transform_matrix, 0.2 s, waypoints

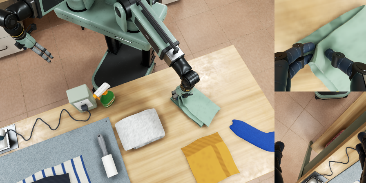R 440 -170 1136, 0 0 -100, 0 100 0, 126, tips 0 -75 146, 12 74 147, -12 74 147. L 283 555 915, 0 0 -100, -51 86 0, 17, tips 0 17 145, 12 -18 146, -12 -18 146. Camera 700 507 2008, -30 -16 -94, -41 91 -2
right matrix: -1.000 0.000 0.000 0.440 0.000 1.000 0.000 -0.170 0.000 0.000 -1.000 1.136; gripper: 0.126; thumb: 0.000 -0.075 0.146; index: 0.012 0.074 0.147; middle: -0.012 0.074 0.147
left matrix: -0.863 -0.505 0.004 0.283 -0.505 0.863 -0.002 0.555 -0.002 -0.003 -1.000 0.915; gripper: 0.017; thumb: 0.000 0.017 0.145; index: 0.012 -0.018 0.146; middle: -0.012 -0.018 0.146

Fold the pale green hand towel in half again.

left matrix: -0.863 -0.505 0.004 0.284 -0.505 0.863 -0.002 0.552 -0.003 -0.004 -1.000 0.915; gripper: 0.000; thumb: 0.000 -0.004 0.135; index: 0.012 0.000 0.140; middle: -0.012 -0.001 0.139
